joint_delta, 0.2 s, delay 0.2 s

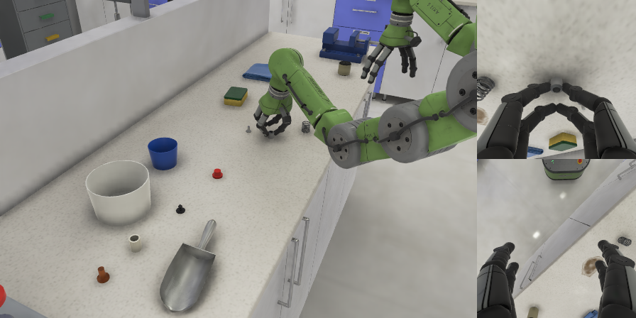R joints -9 49 39 26 118 151 37, 667 -105 174, 0 0 -100, 0 100 0, 126, tips 18 -74 147, 18 74 147, -18 74 147, -18 -74 147. L joints 6 43 -2 70 147 110 46, 716 258 25, 34 -1 -94, 3 100 0, 14, tips 18 14 146, 18 -15 146, -18 -6 143, -18 6 143. Torso joints 731. Camera -265 704 630, 78 -28 -56, -33 -94 1

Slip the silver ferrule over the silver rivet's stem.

R500501498500501499501500 L507538513477474539499486t500490496i500513495m500504499r500496499
